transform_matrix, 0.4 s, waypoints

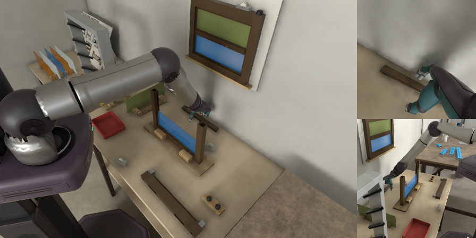R 591 404 41, -11 18 -98, 85 53 0, 76, tips 15 1 125, 24 92 126, 6 92 126, -10 40 66, -21 39 60. Camera 315 -446 845, 15 72 -68, 98 -20 0
matrix: -0.515 0.850 -0.110 0.591 0.832 0.526 0.176 0.404 0.208 -0.001 -0.978 0.041; gripper: 0.076; thumb: 0.015 0.001 0.125; index: 0.024 0.092 0.126; middle: 0.006 0.092 0.126; ring: -0.010 0.040 0.066; little: -0.021 0.039 0.060

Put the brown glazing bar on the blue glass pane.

matrix: -0.517 0.849 -0.106 0.592 0.830 0.528 0.181 0.404 0.210 0.005 -0.978 0.020; index: 0.023 0.092 0.126; little: -0.021 0.039 0.059
